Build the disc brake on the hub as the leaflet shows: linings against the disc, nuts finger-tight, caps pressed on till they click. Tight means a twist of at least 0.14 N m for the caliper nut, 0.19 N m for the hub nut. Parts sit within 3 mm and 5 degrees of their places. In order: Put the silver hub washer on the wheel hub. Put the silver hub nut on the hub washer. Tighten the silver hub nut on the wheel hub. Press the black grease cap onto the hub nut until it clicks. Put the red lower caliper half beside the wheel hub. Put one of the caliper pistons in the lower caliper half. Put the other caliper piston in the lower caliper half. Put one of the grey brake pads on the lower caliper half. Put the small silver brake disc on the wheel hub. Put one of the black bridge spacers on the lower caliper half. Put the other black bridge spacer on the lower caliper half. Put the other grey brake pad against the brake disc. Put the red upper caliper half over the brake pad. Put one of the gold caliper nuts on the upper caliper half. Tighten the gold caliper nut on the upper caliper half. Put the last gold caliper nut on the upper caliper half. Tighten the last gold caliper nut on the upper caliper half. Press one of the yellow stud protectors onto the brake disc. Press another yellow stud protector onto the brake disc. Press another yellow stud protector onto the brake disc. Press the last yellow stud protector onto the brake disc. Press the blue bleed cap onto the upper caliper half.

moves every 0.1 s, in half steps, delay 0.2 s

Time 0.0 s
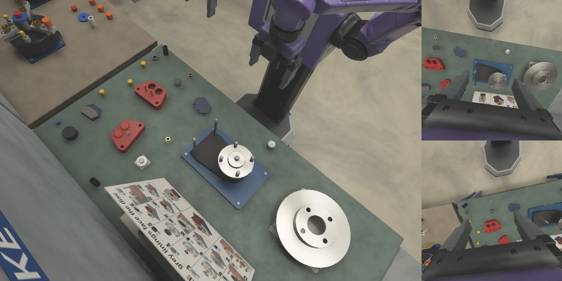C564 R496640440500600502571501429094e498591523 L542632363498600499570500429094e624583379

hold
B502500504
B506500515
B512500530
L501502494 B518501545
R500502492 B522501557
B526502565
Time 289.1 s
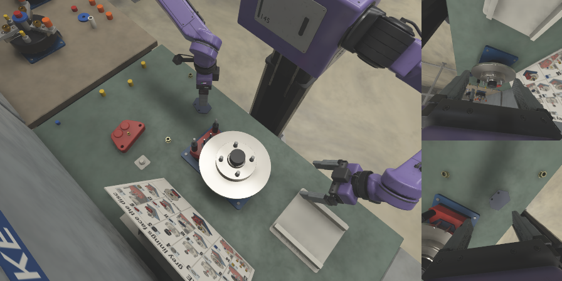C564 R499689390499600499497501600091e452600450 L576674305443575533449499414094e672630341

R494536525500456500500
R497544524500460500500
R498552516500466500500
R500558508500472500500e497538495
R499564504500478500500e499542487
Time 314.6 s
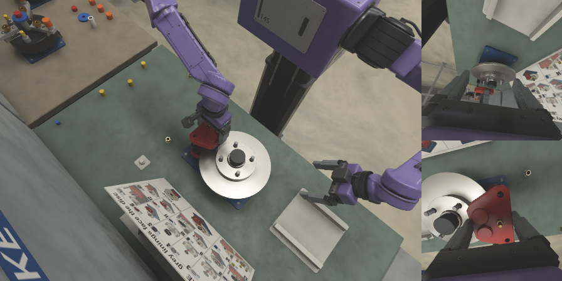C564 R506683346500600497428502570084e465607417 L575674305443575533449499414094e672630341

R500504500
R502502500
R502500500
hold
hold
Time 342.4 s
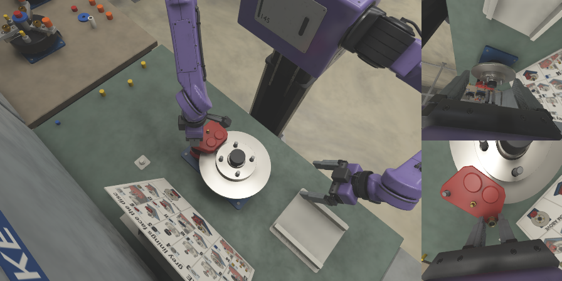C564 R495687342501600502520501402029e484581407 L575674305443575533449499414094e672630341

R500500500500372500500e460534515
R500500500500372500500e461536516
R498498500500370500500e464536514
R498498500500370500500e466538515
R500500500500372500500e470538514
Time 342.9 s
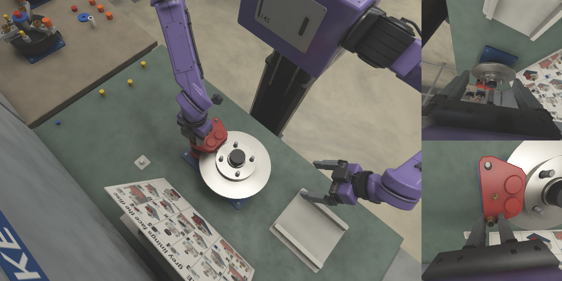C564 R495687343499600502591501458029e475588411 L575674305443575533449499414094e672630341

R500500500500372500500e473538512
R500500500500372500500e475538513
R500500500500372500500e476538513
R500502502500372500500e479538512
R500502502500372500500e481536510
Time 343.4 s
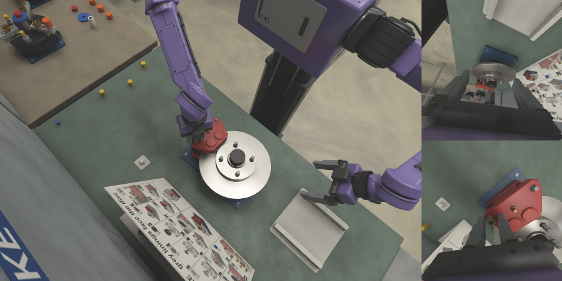C564 R493686343498600501588501548029e469596414 L576674305443575533449499414094e672630341

R500502500500370500500e483536511
R500500500500370500500e486536509
R498500500500370500500e488536509
R498500500498372502500e488534509
R500500500498372500500e488534509
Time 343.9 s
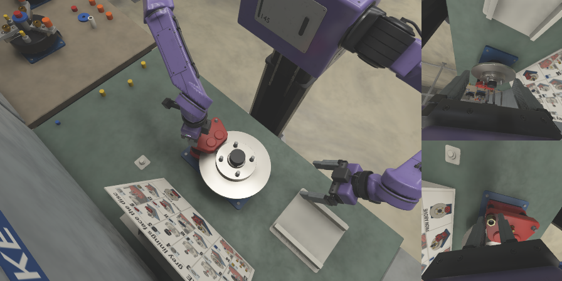C564 R493686342499600499513501599029e466603416 L576674305443575533449499414094e672630341

R500500500500372500500e490532508
R500500502500370500500e492532508
R500500502500370500500e492532508
R500500502500374500500e494532509
R500500500500392500500e497526505
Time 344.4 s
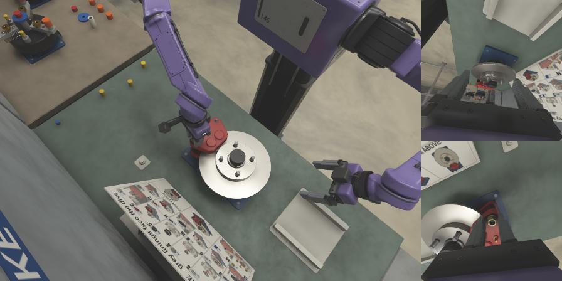C564 R493687341500600498428501569029e464610418 L576674305443575533449499414094e672630341

R500500500500416500500e499520504
R500500500500448500500
hold
hold
R500500500498498500494
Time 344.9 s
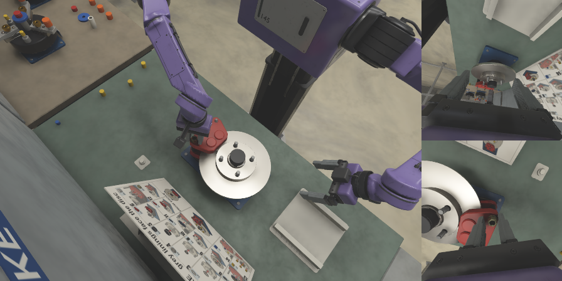C564 R493687341501600499402501520029e464614418 L575674305443575533449499414094e672630341

hold
R502500500500500500494
hold
R502500500500500500494
hold
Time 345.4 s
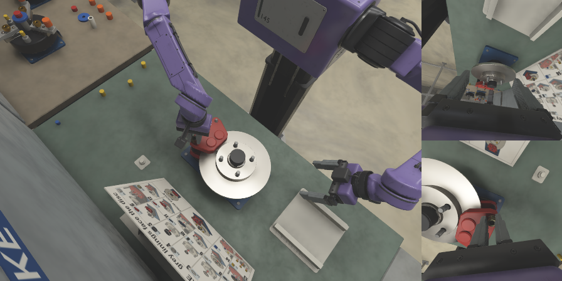C564 R493687341501600498402501519019e464614418 L575674305443575533449499414094e672630341

R504500501500504500500
R504500501500520500500
R504500501500542500494
R504500501500572500500e503486497
R504500501500596500500e503480497
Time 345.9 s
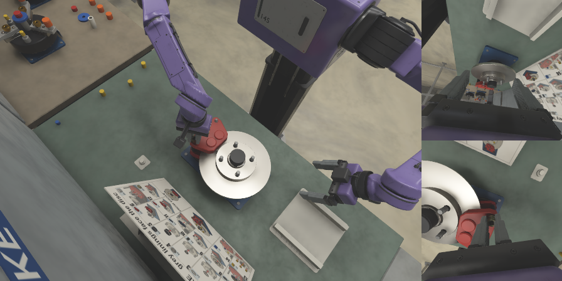C564 R493687341500600498404501528017e464613418 L575674305443575533449499414094e672630341

R504500501500612500500e503476495
R504500501500618500500e506472493
R504500499500620500500e506470493
R504502499498622500500e508470492
R502502498498622500500e508468492
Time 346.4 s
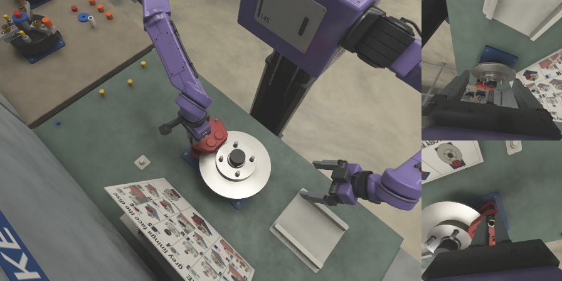C564 R492687342499600498450501586017e465608417 L575674305443575533449499414094e672630341

R502502498500622500500e510468492
R502502500500622500500e510468492
R502502500500622500500e512468492
R504500501500622500500e514466491
R504500501500622500500e514466491
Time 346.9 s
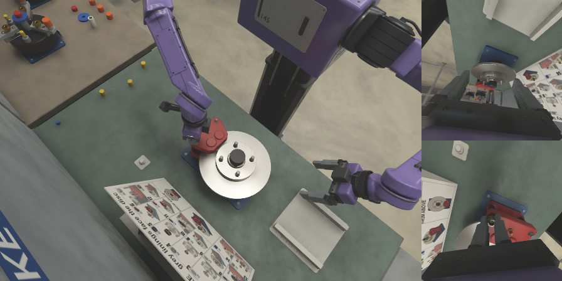C564 R492687343498600499534501594017e467602415 L575674306443575533449499414094e672630341

R504500501500622500500e517466489
R504500501500622500500e519464488
R504500501500622500500e521464488
R504500501500622500500e523464489
R504502501500620500500e525464487
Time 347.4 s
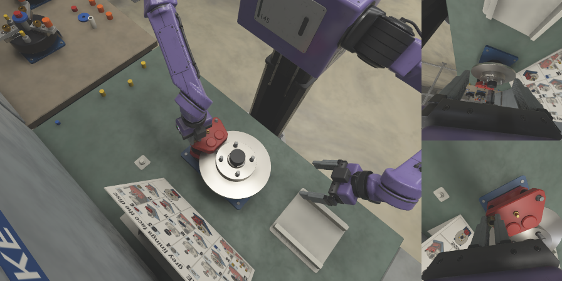C564 R493687343498600501594501534017e470595413 L575674305443575533449499414094e672630341

R504502501500620500500e527464488
R504502501500622500500e530464486
R504502501500622500500e532466487
R504502501500622500500e534466487
R504500501500622500500e536466488
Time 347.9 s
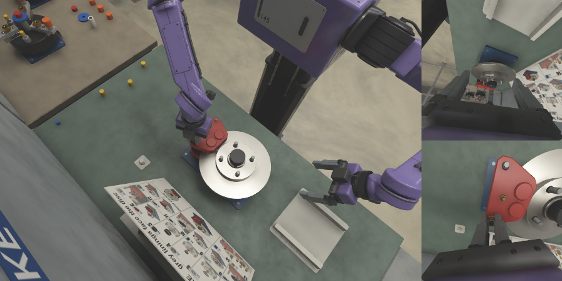C564 R494687343499600502586502450017e476587410 L575674305443575533449499414094e672630341

R504500501500622500500e538468486
R504500501500620500500e540468485
R504500501500620500500e542470485
R504500501500622500500e544472486
R504502501500622500500e547474484
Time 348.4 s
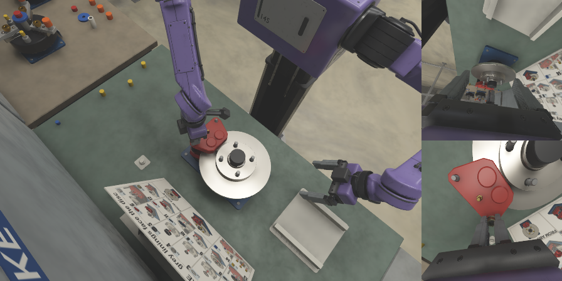C564 R495687342501600502517501402017e483581407 L575674305443575533449499414094e672630341

R504502501500618500500e547478484
R504502501500602500500e540482487
R504502501500580500500e533488489
R504500501500550500500e522492493
Re511496496
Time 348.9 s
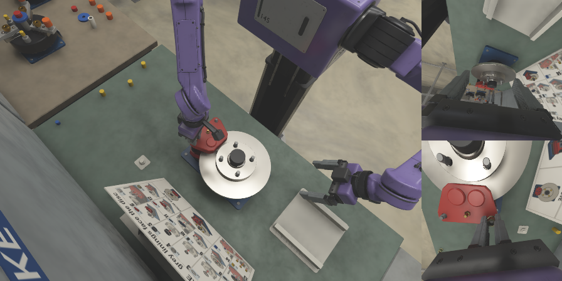C564 R494687341502600500443501418017e492577405 L575674305443575533449499414094e672630341

hold
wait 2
R504500499500500500515
R504500499500500500513
hold
hold
